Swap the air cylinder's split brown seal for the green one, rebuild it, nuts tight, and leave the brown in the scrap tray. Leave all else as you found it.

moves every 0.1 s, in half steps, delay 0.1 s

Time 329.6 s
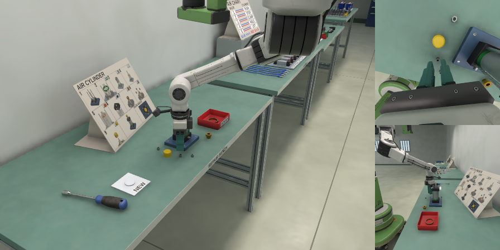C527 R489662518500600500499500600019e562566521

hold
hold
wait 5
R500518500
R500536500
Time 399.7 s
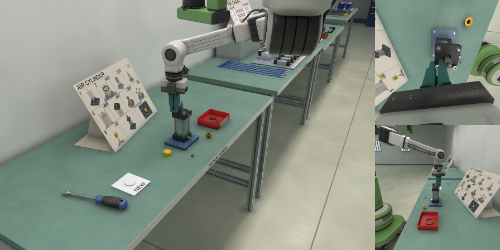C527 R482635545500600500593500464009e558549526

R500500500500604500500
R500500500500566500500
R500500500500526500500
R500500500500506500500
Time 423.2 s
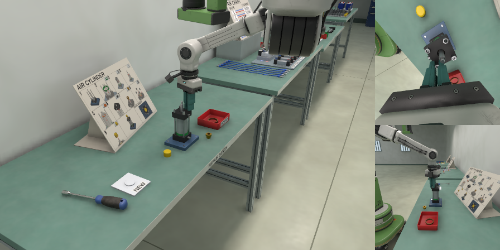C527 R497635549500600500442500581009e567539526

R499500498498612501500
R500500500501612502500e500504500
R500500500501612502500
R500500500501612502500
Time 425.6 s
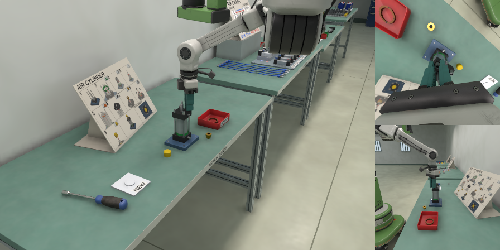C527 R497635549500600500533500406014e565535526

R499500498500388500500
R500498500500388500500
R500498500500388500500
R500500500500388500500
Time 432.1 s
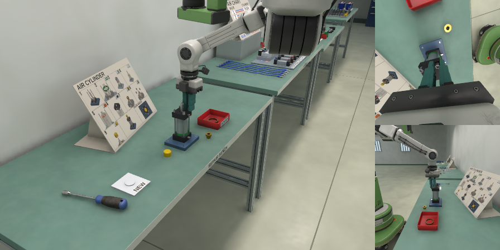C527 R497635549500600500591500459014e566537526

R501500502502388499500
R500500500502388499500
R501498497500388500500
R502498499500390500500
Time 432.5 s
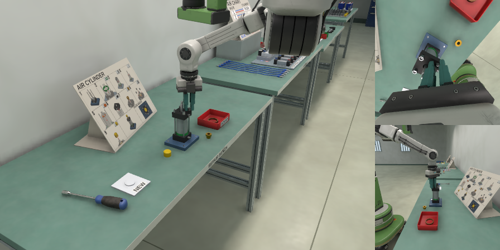C527 R497635549500600500596500528014e566537526

R500500500500390500500
R500500500500388500500
R500500500500388500500
R500500500500388500500
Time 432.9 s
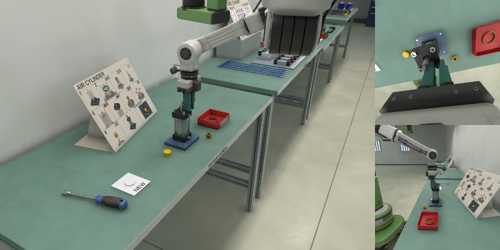C527 R497635549500600500547500588014e567538526

R500500500500388500500
R502498499500388500500
R502498499499388498500
R500500500499388498500
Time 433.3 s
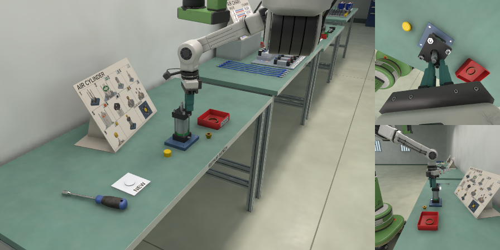C527 R497635549500600500459500591014e567539526

R498500501500388500500
R500498500500388500500
R500498500500388500500
R499500498500388500500
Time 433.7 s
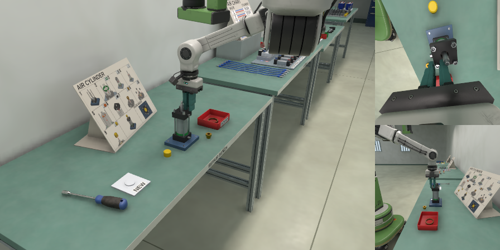C527 R497635549500600500406500534014e567540526

R500500500500390500486
R500500500500388500500
R500500500500396500500
R500500500500434500500
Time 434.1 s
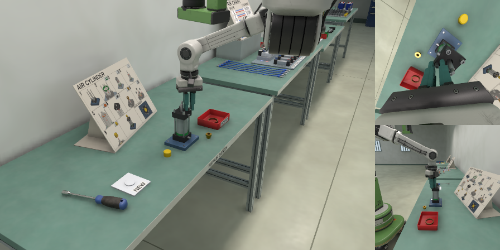C527 R497635549500600500409500457011e568541526

R502498499500474500500
hold
hold
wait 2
R499498498500544500500
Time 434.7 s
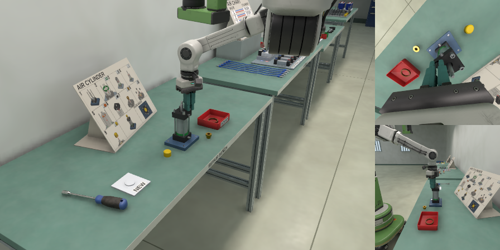C527 R497635549500600500415500447009e568541526

R499498498500588500500
R499498498500608500500
R500498500500610500500
R500498500498610501500
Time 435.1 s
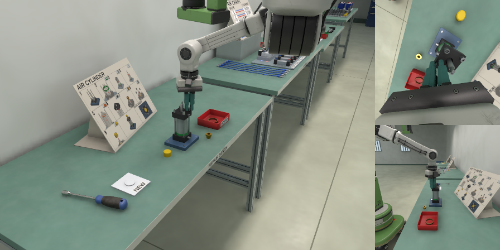C527 R497635549500600500400500494009e567540526

R499498498498610501500
R499498498501610502500e506504499
R499498498501610502500
R499498498501610502500
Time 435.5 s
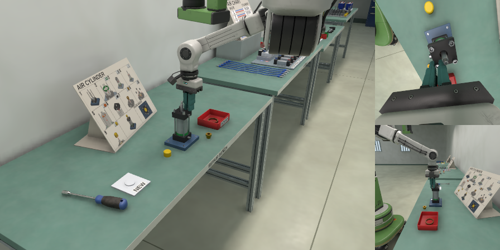C527 R497635549500600500426500567009e567540526

R499498498500610500500
R499498498500610500500
R499498498501610502500
R500498500501610502500
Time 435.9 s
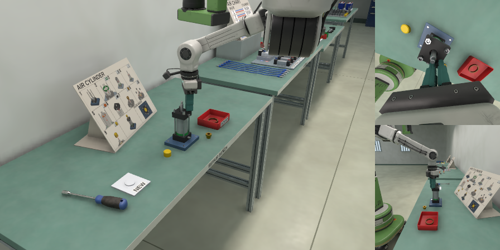C527 R497635549501600500496500600009e567540526

R498498501501610502500
R498498501500610500500
R498498501500610500500
R498498501501610502500
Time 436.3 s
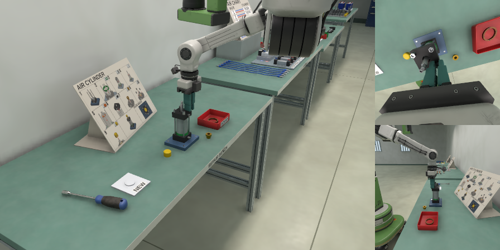C527 R497635549500600500568500573009e567539526

R500498500501610502500
R500498500500612500500
R500498500500612500500
R500498500500610500500
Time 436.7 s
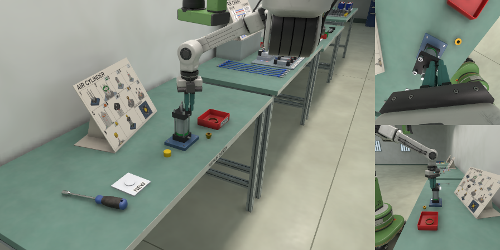C527 R497635549500600500600500502009e566538526

R500498500500610500500
R500498500500610500500
R500500500500602500500
R500498500500566500500
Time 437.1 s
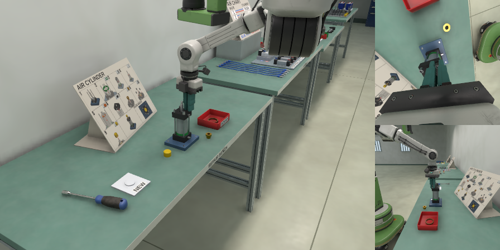C527 R497635549500600500572500430009e566537526

hold
R500498500500506500500
hold
hold
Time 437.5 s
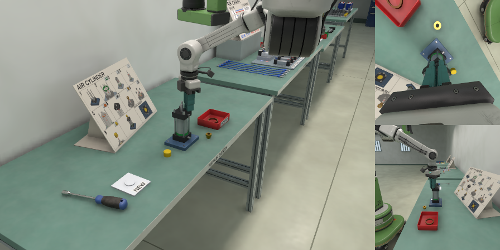C527 R497635549500600500549500413009e565536526

R500498500500500500510
R500498500500500500505
hold
hold
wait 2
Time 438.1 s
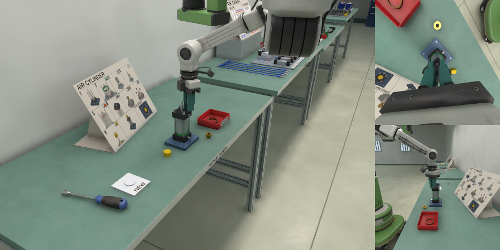C527 R497635549500600500548500412014e565536526

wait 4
R500480500
R500456500
R502430499
R504418500500498500500
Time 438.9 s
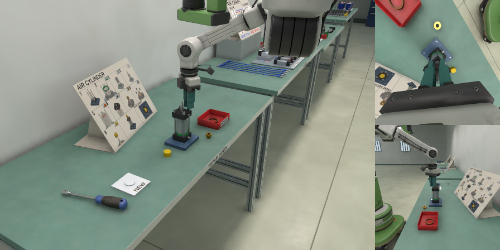C527 R497631549500600500548500412014e566533526

R511438503500492500500
R519474506500484500520
R530528509500474500500
R539566513500468500500
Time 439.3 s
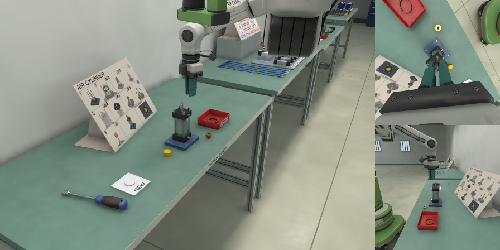C527 R499620550500600500555500417014e571527525

R543592513500464500500
R543596513500462500500
R546598514500462500500
R544596515500464500500
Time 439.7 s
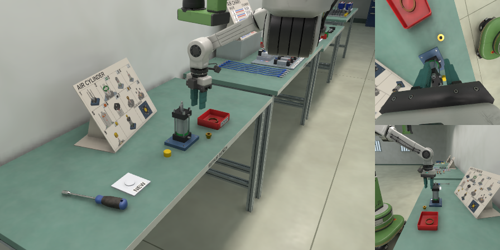C527 R507636553500600500573500431034e574536525

R542592514502466499500
R536582512502470499500
R527560508500478500500
R518536504500486500500
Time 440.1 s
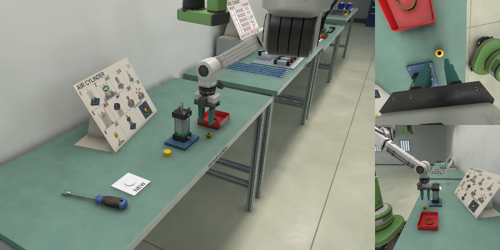C527 R516655556500600500587500451034e576550523

R508516502
hold
hold
hold
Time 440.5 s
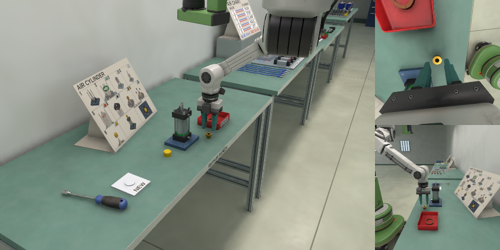C527 R518660556500600500590500457034e576553522

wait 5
R500516500
R500534500
R500540500500498500500
R500532500
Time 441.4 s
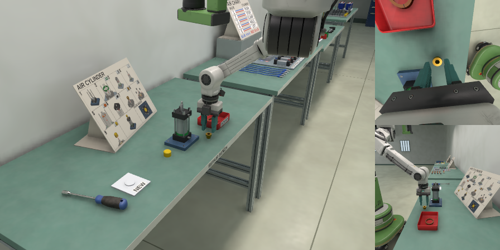C527 R518663556500600500590500457034e575556522

R500518500
hold
hold
R500500500500500500466
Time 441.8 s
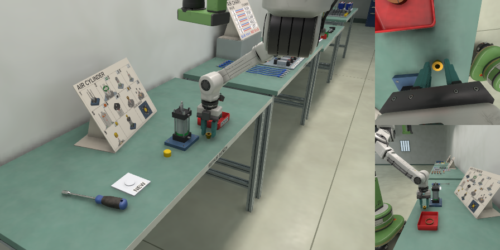C527 R518668556500600500591500458034e574559522

hold
hold
hold
hold
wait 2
